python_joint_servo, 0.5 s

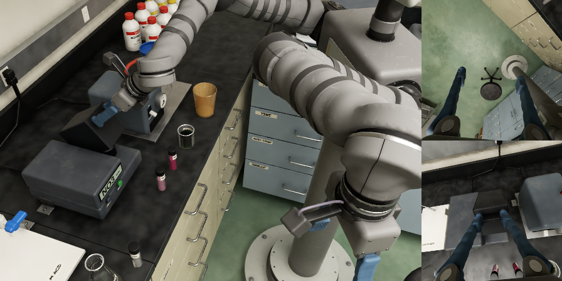R joints 111 3 -113 70 -137 97 -113, 730 -48 224, 61 -33 -72, -48 -88 0, 42. L joints 119 -9 75 97 11 131 36, 351 531 366, 0 0 -100, 0 -100 0, 124. Camera 579 767 890, -12 -70 -70, -99 17 1
right.servo_j([1.933, 0.060, -1.965, 1.221, -2.389, 1.688, -1.965])
right.gripper.move(0.042)
left.servo_j([2.069, -0.163, 1.302, 1.700, 0.185, 2.292, 0.631])
left.gripper.move(0.124)

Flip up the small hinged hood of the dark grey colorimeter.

right.servo_j([1.926, 0.053, -1.969, 1.138, -2.381, 1.655, -2.020])
right.gripper.move(0.035)
